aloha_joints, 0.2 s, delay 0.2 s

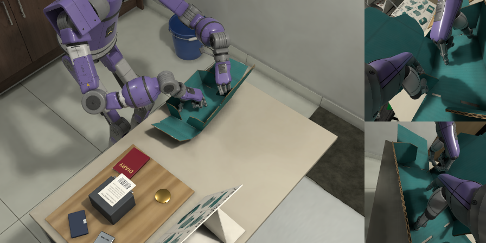R joints 60 27 -48 102 42 -66 1, 494 -15 813, 2 1 -100, 65 76 2, 71, tips 13 -14 122, 16 100 125, 6 44 75, -10 40 66. L joints 59 27 -32 95 48 -67 -24, 566 99 849, 17 2 -99, -59 80 -8, 0, tips 14 -38 105, 19 -51 108, 6 -46 60, -10 -43 56. Torso joints 425. Base. Camera 1220 -1008 2246, -39 49 -78, 80 60 -3
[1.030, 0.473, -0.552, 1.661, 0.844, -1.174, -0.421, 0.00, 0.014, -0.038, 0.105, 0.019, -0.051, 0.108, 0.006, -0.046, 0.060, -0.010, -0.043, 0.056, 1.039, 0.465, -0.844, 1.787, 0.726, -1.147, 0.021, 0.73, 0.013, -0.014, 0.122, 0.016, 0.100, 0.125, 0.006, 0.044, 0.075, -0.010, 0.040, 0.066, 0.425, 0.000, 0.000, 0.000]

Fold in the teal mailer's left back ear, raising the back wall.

[1.020, 0.461, -0.559, 1.619, 0.849, -1.155, -0.434, 0.00, 0.020, -0.053, 0.096, 0.023, -0.037, 0.097, 0.006, -0.045, 0.063, -0.010, -0.043, 0.056, 1.030, 0.460, -0.854, 1.746, 0.721, -1.131, 0.005, 0.57, 0.013, -0.003, 0.124, 0.015, 0.089, 0.128, 0.006, 0.044, 0.075, -0.010, 0.040, 0.066, 0.423, 0.000, 0.000, 0.000]
